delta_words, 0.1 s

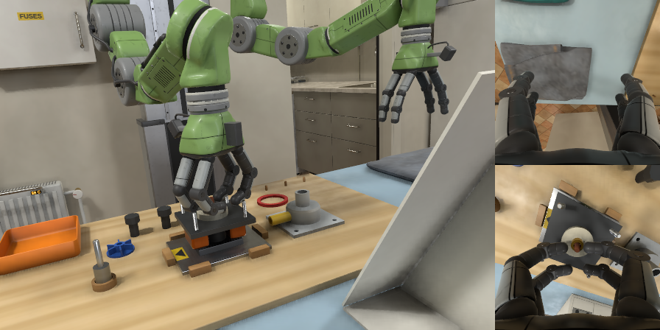R -60 201 525, 0 100 0, 63 0 78, 19, tips 18 -20 129, 18 16 128, -18 15 128, -18 -15 128. L 366 127 836, 0 100 0, -91 0 -41, 126, tips 18 74 147, 18 -74 147, -18 -74 147, -18 74 147. Base. Camera 280, -2 25 97, 100 9 0

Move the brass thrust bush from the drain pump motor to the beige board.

R left 1 down 2 tipaway 0 open 10t500497502i500507503m500507503r500493503 L right 0 tipaway 0
